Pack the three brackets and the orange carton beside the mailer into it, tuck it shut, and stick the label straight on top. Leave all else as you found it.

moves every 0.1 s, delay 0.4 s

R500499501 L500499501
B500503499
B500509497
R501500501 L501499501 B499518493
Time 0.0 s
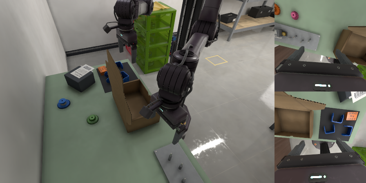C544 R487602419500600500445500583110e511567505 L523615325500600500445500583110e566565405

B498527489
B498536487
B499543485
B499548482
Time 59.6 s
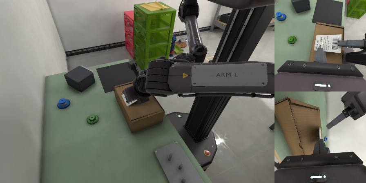C544 R508621380417542463461409484000e570566475 L495618366474582551589500546000e582543307

R500498501 L502515501
R501496501500501500514 L502509501
R501496501500500501509 L502506500
R501497501500500501500
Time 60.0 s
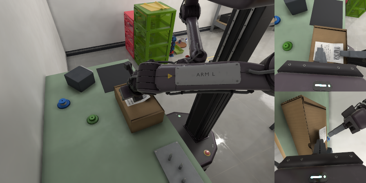C544 R509627381417542463461409484000e570566473 L491624373475582552590500543000e575546314

hold
R504498502
R513494506
R521489511 L502505500
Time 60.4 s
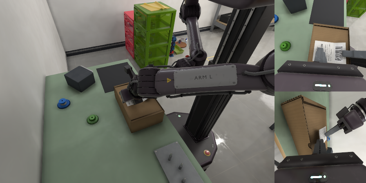C544 R509627381417542464461409483001e570566473 L491628374475581553590500543000e575547315

R524485518 L504497501
R521484524500500500540e505493525 L509490504
R509488531500500500540 L518490509
R497492536500500500540 L527499511500501500500
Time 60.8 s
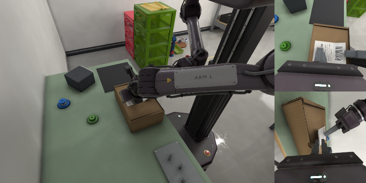C544 R511625382417542464462409483008e571566474 L491628374475581553590500543000e575547315

R489494537499500501540 L520508508
R485495536499500501540 L507513503
R483496536500500500526 L500509501
R483496535 L501503500
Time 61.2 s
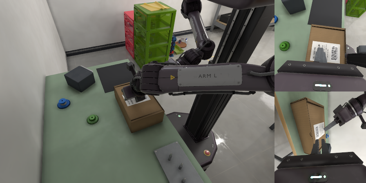C544 R519619392417543464461409483015e574562485 L495626376475582552590500543000e579547313

R485496534 L504495501
R487496531 L509488503
R493497519 L519489508
L528498511
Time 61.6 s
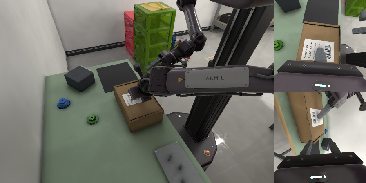C544 R513617408417542463461409483064e568557500 L500629378475581553591500543000e582548314

R502499500 L521507508
L508512502
L501509500
L499501500
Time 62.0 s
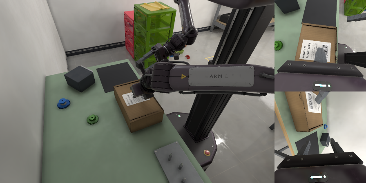C544 R507616420417542463461409484070e564551510 L503626379476582552591500542000e585548312

L500490500
L501477498500500500540
L507465487500500501540
L514461472500500500540e515478473
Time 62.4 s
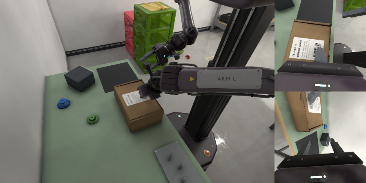C544 R507615420417542463461409483070e564551510 L509629381476582552591500542000e589549312

L519470460500500500540
L520481452500500500540
L522487449500500500540
L520490453500500500527
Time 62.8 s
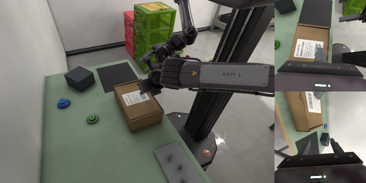C544 R507616420417542463461409484070e564551510 L509620379475582552590500543000e591546308

L513494472
hold
hold
hold
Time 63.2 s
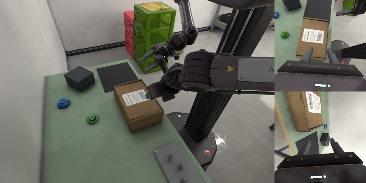C544 R507616420417542463461409483070e564551510 L518610359475582552590500543058e602534296

hold
L501499500
L502499500
L502499501
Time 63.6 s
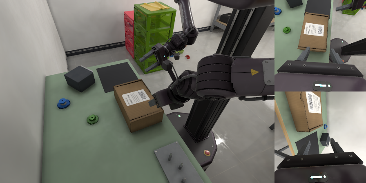C544 R507616420417542463461409483070e564551510 L521609352475582552590500543070e606530294

hold
hold
hold
hold
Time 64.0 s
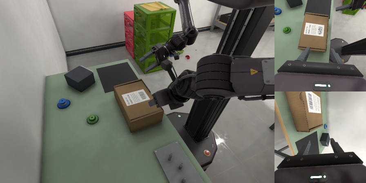C544 R507616420417542463461409483070e564551510 L521609352475582552590500543070e606530294

hold
hold
hold
hold
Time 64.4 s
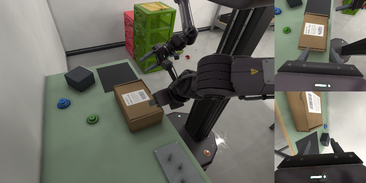C544 R507616420417542463461409483070e564551510 L522609352475582552590500543070e606530294

hold
hold
hold
hold
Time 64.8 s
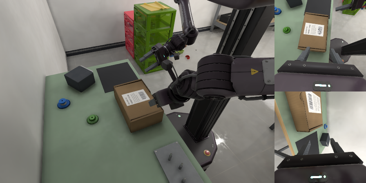C544 R507616420417542463461409483070e564551510 L522609352475582552590500543070e606530294

done
